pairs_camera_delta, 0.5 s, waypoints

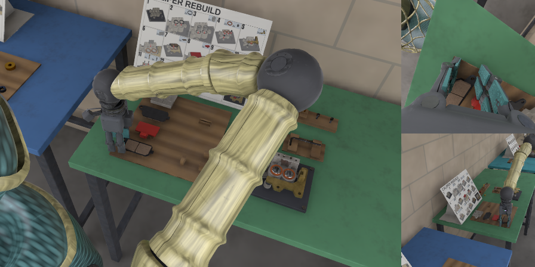R -244 21 1164, -7 61 79, 12 -78 62, 42. Base. Camera 971, 7 -62 -78

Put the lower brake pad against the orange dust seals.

position x=+49 y=-13 z=-32 rotation rx=+0.0 ry=+0.1 rz=-0.1 grip=-10
